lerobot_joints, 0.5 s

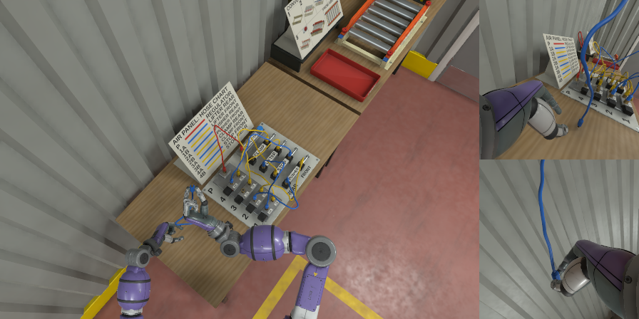R joints 148 51 -116 116 -29 -53 15, 629 -155 1325, 75 -32 58, 39 92 -1, 3, tips 17 34 124, 16 59 126, 7 46 63, -10 43 56. L joints 88 18 -48 67 80 -57 21, 635 -40 950, -26 -63 -73, -93 37 0, 13, tips 15 -27 125, 15 -67 126, 7 -44 74, -10 -40 66. Torso joints 407. Base. Camera 207 -118 2370, 38 -20 -90, -50 -87 -2
{"right_j1.pos": 147.9, "right_j2.pos": 50.8, "right_j3.pos": -115.9, "right_j4.pos": 116.0, "right_j5.pos": -28.8, "right_j6.pos": -53.3, "right_j7.pos": 14.7, "right_grip.pos": 3, "right_thumb_x.pos": 16.8, "right_thumb_y.pos": 34.4, "right_thumb_z.pos": 123.8, "right_index_x.pos": 15.8, "right_index_y.pos": 58.8, "right_index_z.pos": 125.6, "right_middle_x.pos": 6.6, "right_middle_y.pos": 45.5, "right_middle_z.pos": 62.5, "right_ring_x.pos": -9.9, "right_ring_y.pos": 43.0, "right_ring_z.pos": 55.8, "left_j1.pos": 87.9, "left_j2.pos": 18.1, "left_j3.pos": -48.4, "left_j4.pos": 66.9, "left_j5.pos": 80.2, "left_j6.pos": -57.4, "left_j7.pos": 20.7, "left_grip.pos": 14, "left_thumb_x.pos": 14.7, "left_thumb_y.pos": -26.9, "left_thumb_z.pos": 124.7, "left_index_x.pos": 15.1, "left_index_y.pos": -66.8, "left_index_z.pos": 125.7, "left_middle_x.pos": 6.7, "left_middle_y.pos": -43.8, "left_middle_z.pos": 73.6, "left_ring_x.pos": -10.3, "left_ring_y.pos": -40.5, "left_ring_z.pos": 65.9, "t1.pos": 407.5, "forward.pos": 0.0, "left.pos": 0.0, "turn_left.pos": 0.0}

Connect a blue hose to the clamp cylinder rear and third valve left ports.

{"right_j1.pos": 147.9, "right_j2.pos": 50.9, "right_j3.pos": -115.2, "right_j4.pos": 115.3, "right_j5.pos": -29.8, "right_j6.pos": -52.0, "right_j7.pos": 15.4, "right_grip.pos": 0, "right_thumb_x.pos": 16.8, "right_thumb_y.pos": 49.4, "right_thumb_z.pos": 118.8, "right_index_x.pos": 18.3, "right_index_y.pos": 43.5, "right_index_z.pos": 120.1, "right_middle_x.pos": 6.6, "right_middle_y.pos": 45.6, "right_middle_z.pos": 62.7, "right_ring_x.pos": -9.9, "right_ring_y.pos": 43.0, "right_ring_z.pos": 55.8, "left_j1.pos": 87.7, "left_j2.pos": 17.0, "left_j3.pos": -48.5, "left_j4.pos": 65.3, "left_j5.pos": 80.0, "left_j6.pos": -56.7, "left_j7.pos": 19.7, "left_grip.pos": 14, "left_thumb_x.pos": 14.7, "left_thumb_y.pos": -26.7, "left_thumb_z.pos": 124.7, "left_index_x.pos": 14.6, "left_index_y.pos": -67.2, "left_index_z.pos": 125.8, "left_middle_x.pos": 6.6, "left_middle_y.pos": -43.8, "left_middle_z.pos": 73.2, "left_ring_x.pos": -9.9, "left_ring_y.pos": -40.2, "left_ring_z.pos": 66.0, "t1.pos": 407.5, "forward.pos": -0.1, "left.pos": 0.1, "turn_left.pos": 0.0}
